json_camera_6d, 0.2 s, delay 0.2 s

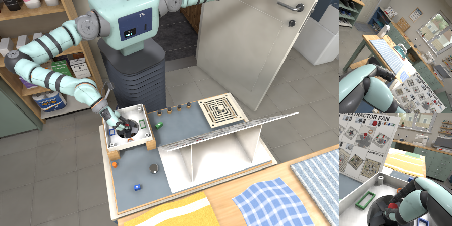R -170 50 805, 54 37 76, 31 75 -59, 4, tips 14 26 104, 13 48 105, 6 38 53. L 379 -511 816, -59 70 -39, -76 -65 -1, 81, tips 13 10 103, 18 -89 104, 3 -89 105. Base. Camera 1630, -1 -60 -80
{"right": {"position": [-0.170, 0.050, 0.805], "rotation": [0.781, -0.551, -0.293, 0.309, 0.749, -0.586], "gripper": 0.004, "thumb": [0.014, 0.026, 0.104], "index": [0.013, 0.048, 0.105], "middle": [0.006, 0.038, 0.053]}, "left": {"position": [0.379, -0.511, 0.816], "rotation": [0.262, -0.295, -0.919, -0.760, -0.650, -0.008], "gripper": 0.081, "thumb": [0.013, 0.010, 0.103], "index": [0.018, -0.089, 0.104], "middle": [0.003, -0.089, 0.105]}, "base": [0.000, 0.000, 0.000]}

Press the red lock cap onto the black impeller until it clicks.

{"right": {"position": [-0.170, 0.051, 0.806], "rotation": [0.781, -0.551, -0.293, 0.308, 0.749, -0.586], "gripper": 0.000, "thumb": [0.015, 0.037, 0.101], "index": [0.014, 0.038, 0.102], "middle": [0.006, 0.038, 0.053]}, "left": {"position": [0.379, -0.511, 0.816], "rotation": [0.261, -0.295, -0.919, -0.760, -0.649, -0.008], "gripper": 0.081, "thumb": [0.013, 0.010, 0.103], "index": [0.018, -0.089, 0.104], "middle": [0.003, -0.089, 0.105]}, "base": [0.000, 0.000, 0.000]}
